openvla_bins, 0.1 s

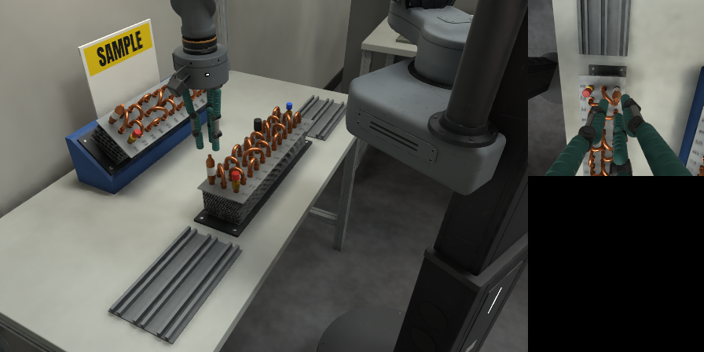R -117 -74 898, 1 82 58, -95 18 -24, 25. Base. Camera 678, 0 -80 -60

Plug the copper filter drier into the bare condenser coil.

133 112 128 128 127 128 129 128 128 128
